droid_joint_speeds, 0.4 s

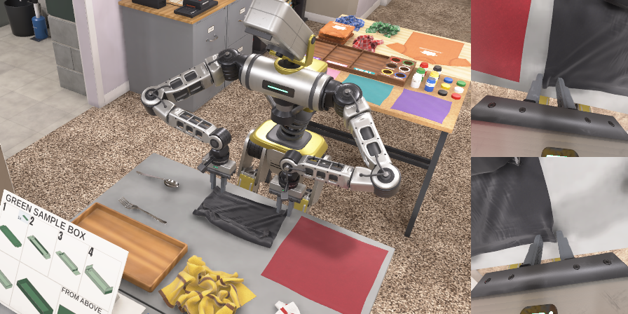R joints 65 40 -96 126 -119 84 -94, 291 -111 834, 0 0 -100, 5 -100 0, 28. L joints 57 47 -91 132 57 -87 89, 271 142 834, 0 0 -100, 6 -100 0, 27. Torso joints 433. Base. Camera 1433 566 1952, -71 -38 -59, -50 86 5

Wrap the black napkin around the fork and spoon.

[-0.01, 0.00, -0.01, -0.02, -0.02, -0.01, -0.01, 0.74, -0.01, -0.01, -0.01, -0.02, -0.01, 0.01, -0.01, 0.75, 0.000, 0.000, 0.000, 0.000]
